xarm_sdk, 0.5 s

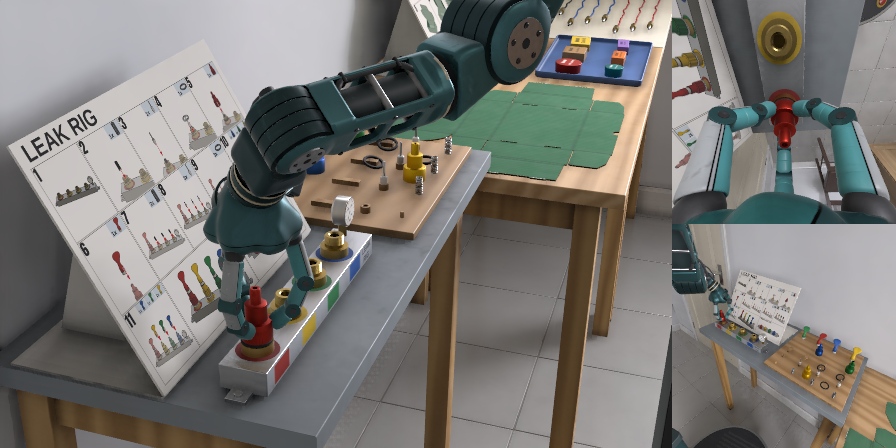R 457 267 57, 0 1 -100, -68 74 0, 24, tips 0 -19 151, 17 10 151, -19 11 151. Base. Camera 262 1167 605, 11 -90 -43, -99 -12 0
arm.set_servo_cartesian([457.1, 267.0, 56.7, 179.7, 0.5, -137.4])
arm.set_gripper_position(141)
arm.move_thumb(0.0, -19.4, 150.7)
arm.move_index(17.3, 10.0, 151.1)
arm.move_middle(-19.2, 11.1, 150.7)
base.move(0.0, 0.0, 0.0)

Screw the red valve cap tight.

arm.set_servo_cartesian([457.7, 268.6, 53.8, 180.1, 0.0, -137.7])
arm.set_gripper_position(172)
arm.move_thumb(0.0, -23.2, 150.3)
arm.move_index(19.5, 11.7, 150.6)
arm.move_middle(-21.7, 12.6, 150.7)
